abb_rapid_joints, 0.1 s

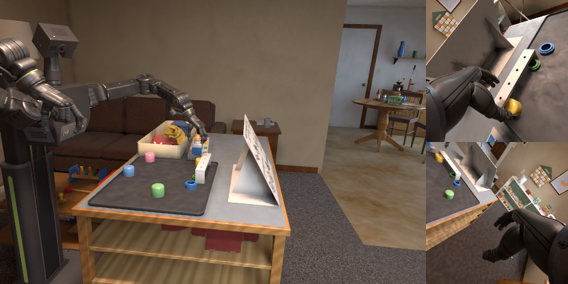R joints 30 127 -24 101 138 -60 -26, 384 -473 333, 0 0 -100, 96 29 0, 56, tips 13 5 105, 20 74 105, 5 74 105, -9 34 55, -18 33 50. L joints 107 43 -114 89 88 -44 25, 621 179 144, -1 0 -100, -91 41 0, 63, tips 13 -1 105, 20 -77 106, 5 -77 106, -8 -34 55, -18 -33 50. Torso joints 669. Base. Camera 839 -1154 521, -10 96 -27, 99 11 4
T_ROB_R: MoveAbsJ [30.1,126.7,-24.4,101.5,137.6,-59.6,-25.5], vmax, fine, tool0;
T_ROB_R: g_MoveTo 56.3;
T_ROB_R: Set_thumb [12.9,4.8,104.7];
T_ROB_R: Set_index [20.3,73.5,105.4];
T_ROB_R: Set_middle [5.1,73.8,105.2];
T_ROB_R: Set_ring [-8.6,33.6,55.1];
T_ROB_R: Set_little [-17.9,32.8,49.8];
T_ROB_L: MoveAbsJ [107.3,43.3,-114.0,89.0,88.2,-43.9,24.9], vmax, fine, tool0;
T_ROB_L: g_MoveTo 63.1;
T_ROB_L: Set_thumb [12.8,-1.4,104.7];
T_ROB_L: Set_index [20.1,-77.4,105.6];
T_ROB_L: Set_middle [5.3,-76.9,105.6];
T_ROB_L: Set_ring [-8.4,-34.0,55.1];
T_ROB_L: Set_little [-17.7,-33.0,49.7];
Set_torso [668.8];
Set_base [0.0,0.0,0.0];

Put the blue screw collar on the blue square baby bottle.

T_ROB_R: MoveAbsJ [30.2,126.6,-24.5,101.5,137.6,-59.5,-25.6], vmax, fine, tool0;
T_ROB_R: g_MoveTo 56.4;
T_ROB_R: Set_thumb [13.0,4.8,104.7];
T_ROB_R: Set_index [20.3,73.5,105.3];
T_ROB_R: Set_ring [-8.7,33.8,55.2];
T_ROB_R: Set_little [-17.5,33.0,49.7];
T_ROB_L: MoveAbsJ [105.4,33.4,-113.1,86.5,83.6,-43.4,33.9], vmax, fine, tool0;
T_ROB_L: g_MoveTo 63.3;
T_ROB_L: Set_thumb [13.3,-1.2,104.7];
T_ROB_L: Set_index [20.1,-77.5,105.6];
T_ROB_L: Set_middle [4.6,-77.4,105.6];
T_ROB_L: Set_little [-18.3,-33.1,49.1];
Set_base [0.0,-0.1,0.0];
